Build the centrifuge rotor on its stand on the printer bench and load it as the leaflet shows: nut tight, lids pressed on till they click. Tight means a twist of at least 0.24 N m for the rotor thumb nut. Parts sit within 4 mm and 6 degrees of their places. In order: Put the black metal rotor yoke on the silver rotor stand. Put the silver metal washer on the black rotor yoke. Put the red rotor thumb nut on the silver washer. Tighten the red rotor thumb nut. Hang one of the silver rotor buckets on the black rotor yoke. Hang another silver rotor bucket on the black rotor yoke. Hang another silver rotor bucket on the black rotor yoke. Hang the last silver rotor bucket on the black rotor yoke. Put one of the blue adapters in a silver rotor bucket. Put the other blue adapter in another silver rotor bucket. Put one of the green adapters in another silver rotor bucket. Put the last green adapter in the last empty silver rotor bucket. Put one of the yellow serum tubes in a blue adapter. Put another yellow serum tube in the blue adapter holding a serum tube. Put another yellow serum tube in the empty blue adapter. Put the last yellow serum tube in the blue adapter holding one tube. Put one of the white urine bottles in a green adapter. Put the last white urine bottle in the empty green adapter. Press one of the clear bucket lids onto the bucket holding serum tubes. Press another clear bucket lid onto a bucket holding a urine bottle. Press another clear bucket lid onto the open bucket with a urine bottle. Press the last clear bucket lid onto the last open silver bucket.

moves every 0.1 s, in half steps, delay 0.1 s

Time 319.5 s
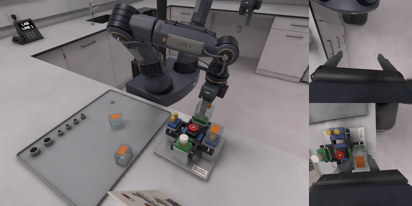C539 R542608375491599506556500583043e474536396 L601563469500600500562500578110e575515542

R495508504
R492506507
R494506507498500494500
R495508504495500491500
R497508503491500488500
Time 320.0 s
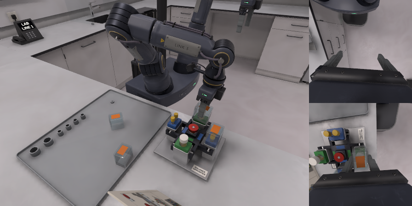C539 R541611376494600504556500583043e472535398 L601563469500600500562500578110e575515542

R499508503491500488500
R498508501495500491500
R498508501
R499508503
R499510503
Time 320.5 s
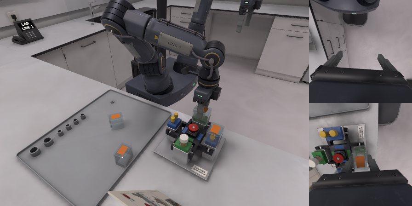C539 R541613376500600500556500583043e470533401 L601563469500600500562500578110e575515542

hold
hold
hold
hold
hold
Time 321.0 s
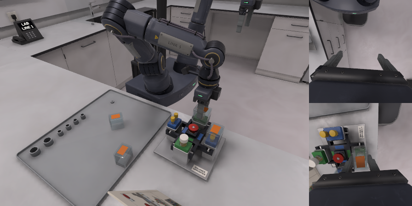C539 R541613376500600500556500583043e470533401 L601563469500600500562500578110e575515542

R499504503
R499500503
R499494503
R499490503
hold
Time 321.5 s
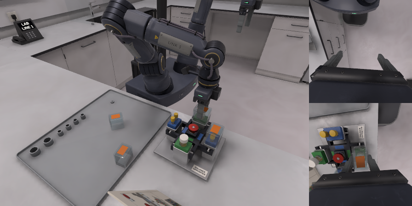C539 R541612376500600500556499583043e470532402 L601563469500600500562500578110e575515542

hold
hold
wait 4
R501502502
R501506502500500500514
R501504502500500500512
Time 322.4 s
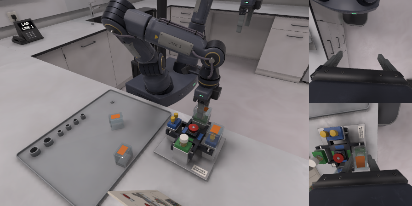C539 R541613376500600500556499583043e470532402 L601563469500600500562500578110e575515542

hold
hold
R499496503
R499482503e497498503
R496462501500496500505e496492512
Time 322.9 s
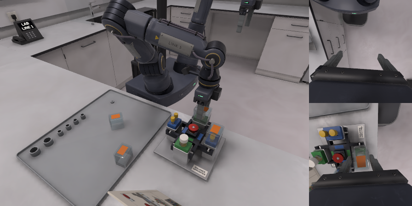C539 R541613376500600501556499583055e470533401 L601563469500600500562500578110e575515542

R486440503500488500500e490480531
R477428506500480500500e488472547
R467446508500480500500e488470554
R459472509500482500500e495464566
R454486508500482500500e520448595
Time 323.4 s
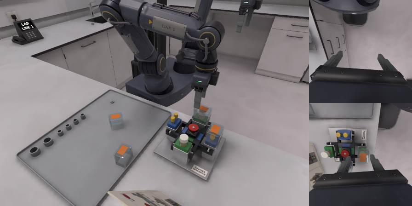C539 R534598377501600500543499590060e467525415 L601563469500600500562500578110e575515542

R455496510501482502500e567434624
R453506511501486502500e595444625
R448514511500486500500e578466597
R446514509497486499500
R431520510498484501500
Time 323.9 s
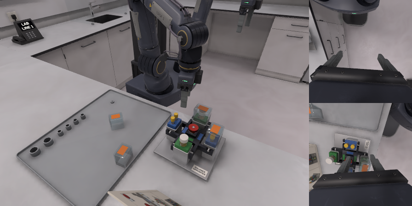C539 R521600379500600500529500596060e485513442 L601563469500600500562500578110e575515542

R416526514500480500500
R402532517500476500500
R400534518500476500500e512498527
R397534517501474502500e511498517
R401530515501476502500
